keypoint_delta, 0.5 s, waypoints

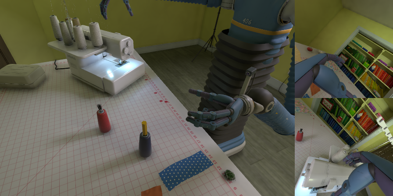R -147 198 926, 0 100 0, -93 0 -38, 116, tips 15 -27 139, 23 111 142, 6 111 142, -11 112 137. L 129 306 358, -97 -3 22, 22 13 97, 116, tips 15 27 139, 24 -111 143, 6 -111 142, -9 -31 71. Camera 581, 0 63 78, 100 0 0

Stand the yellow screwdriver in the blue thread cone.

done
